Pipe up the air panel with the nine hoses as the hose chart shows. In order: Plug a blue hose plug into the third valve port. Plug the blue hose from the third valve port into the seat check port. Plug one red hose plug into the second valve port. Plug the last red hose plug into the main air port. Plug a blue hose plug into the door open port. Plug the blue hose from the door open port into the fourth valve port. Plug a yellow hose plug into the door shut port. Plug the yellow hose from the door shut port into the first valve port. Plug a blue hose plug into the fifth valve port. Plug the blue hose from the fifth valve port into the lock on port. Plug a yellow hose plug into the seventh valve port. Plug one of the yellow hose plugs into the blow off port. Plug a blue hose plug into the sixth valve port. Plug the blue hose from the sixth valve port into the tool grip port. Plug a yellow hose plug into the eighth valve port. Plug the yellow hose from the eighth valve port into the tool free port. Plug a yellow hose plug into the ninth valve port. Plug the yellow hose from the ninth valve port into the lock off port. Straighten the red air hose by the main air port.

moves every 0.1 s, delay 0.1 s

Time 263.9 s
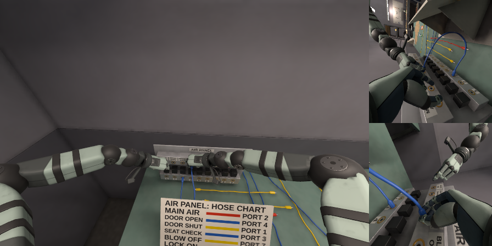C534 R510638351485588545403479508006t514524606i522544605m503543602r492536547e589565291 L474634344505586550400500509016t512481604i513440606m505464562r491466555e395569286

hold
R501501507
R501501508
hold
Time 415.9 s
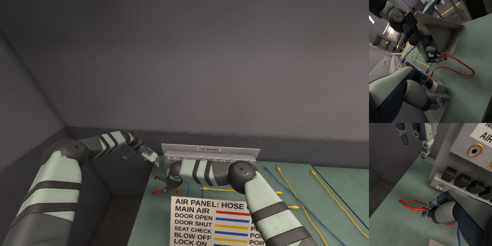C534 R476667331457586472524541588000t513535605i520542606m505539606r492535550e545582298 L457649357504600509406500535026t513487604i513434606m505463562r492466555e421565302

L493472495503495497500
L491473495503495497500
L489473494503495497500
L489473494504495497500
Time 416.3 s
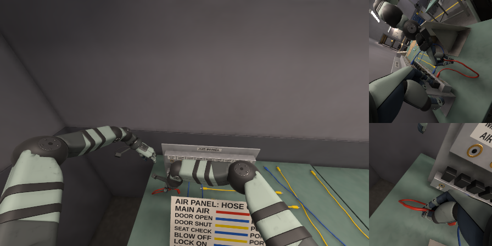C534 R476667331457586472524541588000t513535605i520542606m505539606r492535550e545582298 L454637356507599513404503529026t513487604i513434606m505463562r492466555e414557296

L490473494504495496500e480492483
L492473493503495496500
L496472492503494496500
L498472492504494497500
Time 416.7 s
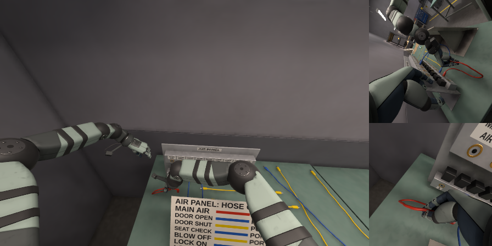C534 R477667331457586472524541588000t513535605i520542606m505539606r492535550e545582298 L449626354511598519403507522026t513487604i513434606m505463562r492466555e406552288

L500472492504494497500
L500472492504495496500
L501476492503495497500
L501480493503496498500
